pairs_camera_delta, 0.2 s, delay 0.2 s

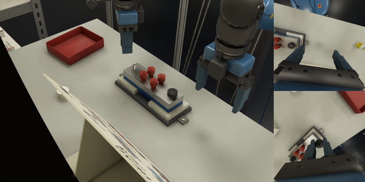R -30 -131 870, -1 74 67, -15 -66 73, 27. L 191 9 707, -1 74 67, 68 50 -54, 94. Base. Camera 608, 1 -74 -67

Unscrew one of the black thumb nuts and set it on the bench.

R: position x=-22 y=-11 z=+20 rotation rx=+0.3 ry=+11.0 rz=+10.0 grip=-10 | L: position x=-4 y=-3 z=+2 grip=-5 | base forward=+0 left=+0 turn_left=+0.0
